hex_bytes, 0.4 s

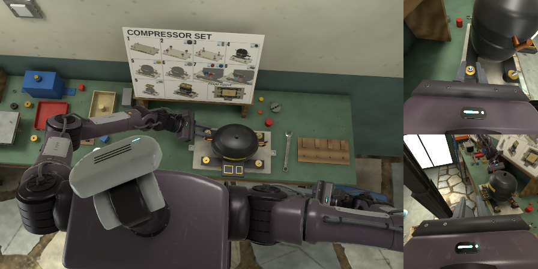R 275 1089 171, -89 40 23, 26 0 97, 24. L 23 1284 447, 85 53 -3, -3 0 -100, 21. Base. Camera 1339, 0 95 32, 100 0 0

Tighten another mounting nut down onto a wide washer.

800800800800800800C837FB80D802A297FA693CF6800800800
